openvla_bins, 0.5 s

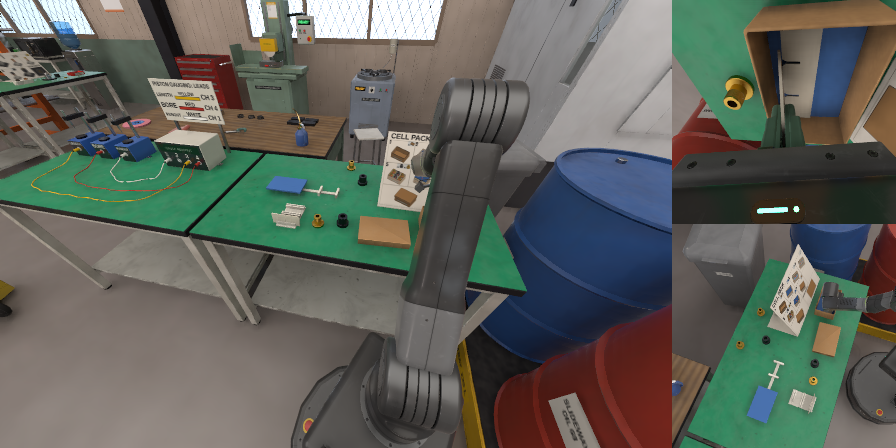R 397 -12 771, 31 82 48, 20 -55 81, 3. Base. Camera 602, 0 -73 -68

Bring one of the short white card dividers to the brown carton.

130 121 135 128 128 128 0 128 128 128
